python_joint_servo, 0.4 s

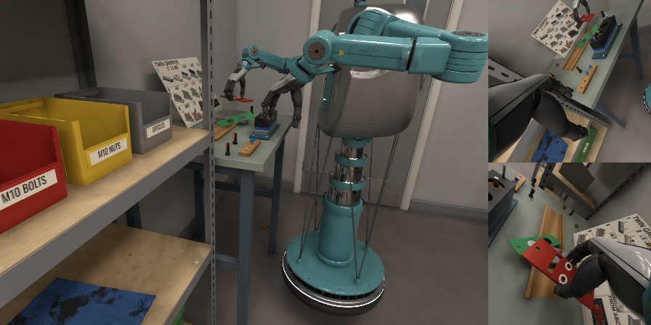R joints 47 43 -37 99 69 -72 -18, 515 -209 953, 0 0 -100, 61 79 0, 52, tips 15 13 125, 24 80 126, 7 80 125. L joints 115 119 -112 136 93 -58 -22, 289 379 1003, 0 0 -100, -80 60 0, 70, tips 15 -4 124, 21 -89 125, 4 -89 125. Torso joints 341. Base. Camera 289 1226 1210, 11 -92 -37, -99 -13 3
right.servo_j([0.819, 0.752, -0.647, 1.724, 1.203, -1.256, -0.309])
right.gripper.move(0.052)
right.move_thumb(0.015, 0.013, 0.125)
right.move_index(0.024, 0.080, 0.126)
right.move_middle(0.007, 0.080, 0.125)
left.servo_j([2.000, 2.081, -1.961, 2.380, 1.619, -1.007, -0.382])
left.gripper.move(0.070)
left.move_thumb(0.015, -0.004, 0.124)
left.move_index(0.021, -0.089, 0.125)
left.move_middle(0.004, -0.089, 0.125)
torso.move(0.341)
base.move(0.000, 0.000, 0.000)

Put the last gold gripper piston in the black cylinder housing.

right.servo_j([0.796, 0.768, -0.638, 1.844, 1.077, -1.272, -0.056])
right.gripper.move(0.037)
right.move_thumb(0.015, 0.020, 0.124)
right.move_index(0.023, 0.077, 0.125)
right.move_middle(0.006, 0.077, 0.125)
left.move_thumb(0.015, -0.005, 0.124)
left.move_middle(0.004, -0.090, 0.125)
